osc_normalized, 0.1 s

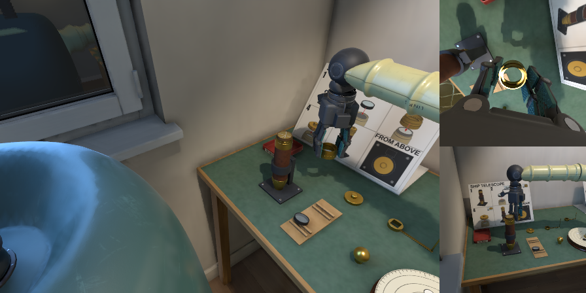R 728 -10 923, -1 0 -100, 59 -80 -1, 48. Base. Camera 97 -186 1362, 59 56 -58, 66 -75 -5

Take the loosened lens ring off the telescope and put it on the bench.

[0.005, -0.012, -0.141, 0.000, 0.000, 0.000, 0.31, 0.000, 0.000, 0.000]
